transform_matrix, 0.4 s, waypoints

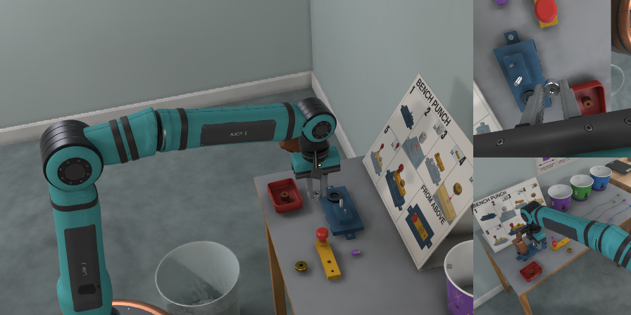R 590 339 96, 0 -1 -100, -91 -42 1, 23. Camera 828 -880 1228, -26 73 -63, 96 25 -11
matrix: 0.416 -0.910 -0.004 0.590 -0.910 -0.415 -0.009 0.339 0.007 0.008 -1.000 0.096; gripper: 0.023

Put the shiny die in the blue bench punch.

matrix: 0.416 -0.909 -0.001 0.624 -0.909 -0.416 -0.004 0.410 0.003 0.003 -1.000 0.065; gripper: 0.000
